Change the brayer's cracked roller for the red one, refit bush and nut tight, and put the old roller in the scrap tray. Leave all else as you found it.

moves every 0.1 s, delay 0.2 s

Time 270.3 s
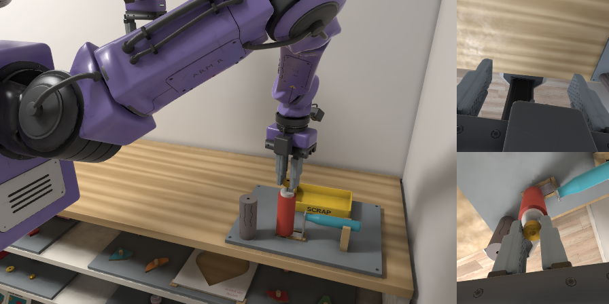C524 R532597426500600500581500441021e517497357 L448538502500600500591500459094e383494451

hold
R500501500
R500502500
R500503500
R500504500
R500504500
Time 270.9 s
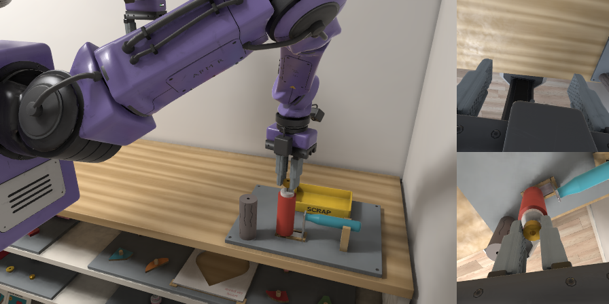C524 R532597426500600500581500441021e517497357 L448538502500600500591500459094e383494451

R500504500
R500504500
hold
hold
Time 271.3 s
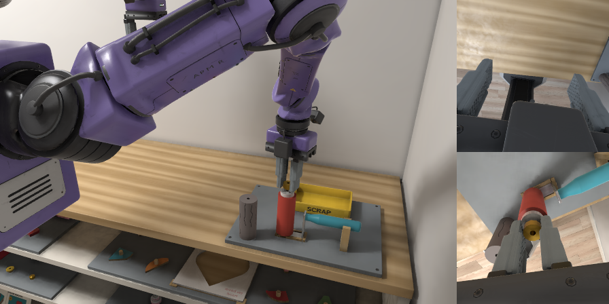C524 R532598426500600500581500441021e517497358 L448538502500600500591500459094e383494451

hold
hold
R500500500500523500500
R500500500500546500500
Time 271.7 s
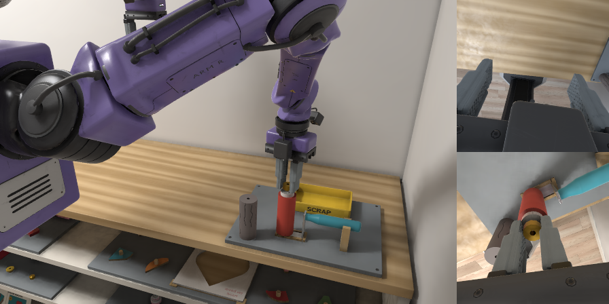C524 R532599426500600500581500441021e517498358 L448538502500600500591500459094e383494451

R500501500500565500500e485479520
R500501500500572500500
R500501500500574500500
R500501499500575500500
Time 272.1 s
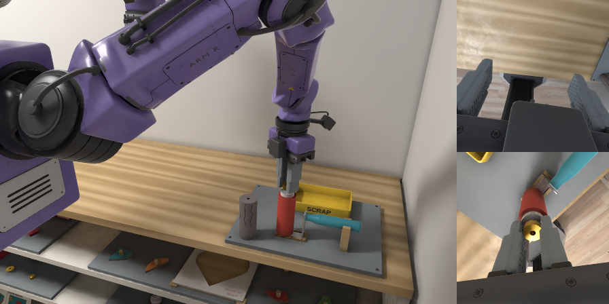C524 R532599426500600500544500410021e515494362 L448538502500600500591500459094e383494451

R500501499500575500500
R500501499499575500500
R500501500499574500500
R500501500499574500500
